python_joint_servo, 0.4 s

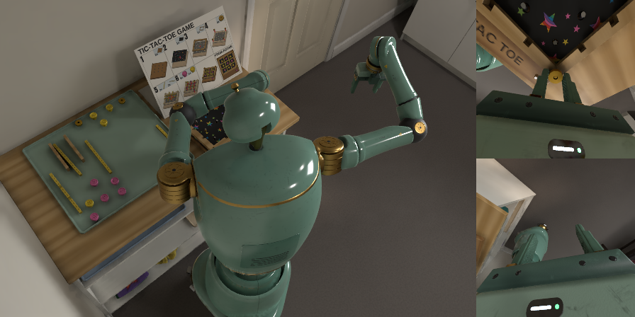R joints 81 88 -39 103 -153 158 -43, 405 -509 204, 0 0 -100, -17 -99 0, 75. L joints 91 -7 -75 84 121 -133 -159, 464 -100 60, 2 1 -100, 91 -41 1, 28. Torso joints 194. Base. Camera -499 257 1386, 50 -17 -85, -23 -97 5
right.servo_j([1.421, 1.539, -0.680, 1.804, -2.664, 2.753, -0.743])
right.gripper.move(0.075)
left.servo_j([1.588, -0.119, -1.301, 1.457, 2.118, -2.321, -2.782])
left.gripper.move(0.028)
torso.move(0.194)
base.move(0.000, 0.000, 0.000)

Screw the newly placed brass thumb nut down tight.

left.servo_j([1.575, -0.119, -1.289, 1.466, 2.112, -2.339, -2.856])
left.gripper.move(0.024)
